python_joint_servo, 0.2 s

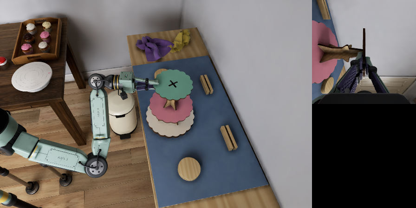R joints -156 -57 119 122 -23 -95 -40, 831 119 273, 97 -24 0, 0 0 100, 5. Torso joints 617. Base. Camera 716 -473 999, 11 55 -82, 98 -19 0
arm.servo_j([-2.718, -0.990, 2.081, 2.136, -0.394, -1.653, -0.699])
arm.gripper.move(0.005)
torso.move(0.617)
base.move(0.000, 0.000, 0.000)

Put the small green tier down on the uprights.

arm.servo_j([-2.715, -0.985, 2.076, 2.137, -0.400, -1.649, -0.696])
arm.gripper.move(0.000)
